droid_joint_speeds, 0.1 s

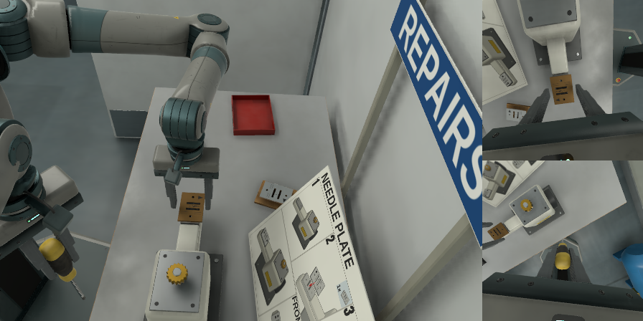R joints 98 36 -74 136 -71 100 -53, 397 -139 291, 0 0 -100, -42 -91 0, 29. L joints 77 35 -79 120 82 -98 8, 505 133 130, 0 0 -100, -97 -25 0, 67. Torso joints 670. Base. Camera 724 -343 870, -15 64 -75, 96 27 4

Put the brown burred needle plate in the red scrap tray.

[0.00, 0.00, 0.00, 0.00, 0.00, 0.00, 0.00, 1.00, -0.04, 0.02, -0.03, -0.02, -0.05, 0.03, -0.09, 0.49, 0.000, 0.000, 0.000, 0.00]
